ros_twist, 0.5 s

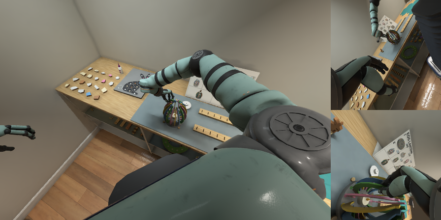R 458 -246 156, -36 -16 -92, 26 -96 7, 1, tips 13 32 105, 18 44 106, 3 45 105. L 383 367 334, 0 -2 -100, -34 94 -2, 46, tips 12 -10 104, 18 -69 106, 3 -69 106. Base. Head -25 55. Camera 59 -28 709, 52 -24 -82, -42 -91 0

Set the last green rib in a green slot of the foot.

right_twist: {linear: {x: -0.001, y: 0.000, z: -0.022}, angular: {x: 0.00, y: 0.00, z: 0.00}}
right_gripper: {position: 0.002}
right_thumb: {thumb_x: -0.001, thumb_y: -0.014, thumb_z: 0.003}
right_index: {index_x: 0.000, index_y: 0.006, index_z: 0.002}
right_middle: {middle_x: 0.000, middle_y: 0.003, middle_z: 0.001}
left_twist: {linear: {x: 0.000, y: 0.000, z: 0.000}, angular: {x: 0.00, y: 0.00, z: 0.00}}
left_gripper: {position: 0.046}
left_thumb: {thumb_x: 0.000, thumb_y: 0.000, thumb_z: 0.000}
left_index: {index_x: 0.000, index_y: 0.000, index_z: 0.000}
left_middle: {middle_x: 0.000, middle_y: 0.000, middle_z: 0.000}
cmd_vel: {linear: {x: 0.000, y: 0.000}, angular: {z: 0.000}}
head: {pan: 0.00, tilt: 0.00}
